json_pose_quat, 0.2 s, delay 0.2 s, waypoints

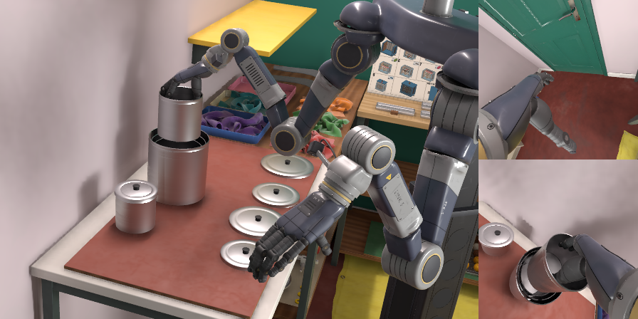R 436 -490 289, 7 2 -100, 89 -46 5, 83, tips 12 9 127, 21 105 124, 4 109 124, -12 110 120, -27 104 102. L 456 301 301, 0 0 -100, -98 -19 0, 96, tips 15 29 113, 21 -123 113, 4 -123 114, -13 -124 111, -29 -119 91. Base. Camera 896 1106 910, -34 -84 -42, -94 33 9
{"right": {"position": [0.436, -0.490, 0.289], "rotation": [0.007, 0.853, 0.520, 0.034], "gripper": 0.083, "thumb": [0.012, 0.009, 0.127], "index": [0.021, 0.105, 0.124], "middle": [0.004, 0.109, 0.124], "ring": [-0.012, 0.110, 0.120], "little": [-0.027, 0.104, 0.102]}, "left": {"position": [0.456, 0.301, 0.301], "rotation": [0.002, 0.770, -0.638, 0.001], "gripper": 0.096, "thumb": [0.015, 0.029, 0.113], "index": [0.021, -0.123, 0.113], "middle": [0.004, -0.123, 0.114], "ring": [-0.013, -0.124, 0.111], "little": [-0.029, -0.119, 0.091]}, "base": [0.000, 0.000, 0.000]}

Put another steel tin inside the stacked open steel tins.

{"right": {"position": [0.435, -0.489, 0.268], "rotation": [0.006, 0.853, 0.521, 0.034], "gripper": 0.096, "thumb": [0.021, -0.038, 0.108], "index": [0.021, 0.110, 0.122], "middle": [0.003, 0.139, 0.110], "ring": [-0.013, 0.113, 0.119], "little": [-0.031, 0.113, 0.094]}, "left": {"position": [0.456, 0.301, 0.302], "thumb": [0.014, 0.030, 0.113], "ring": [-0.012, -0.123, 0.111], "little": [-0.029, -0.119, 0.090]}}
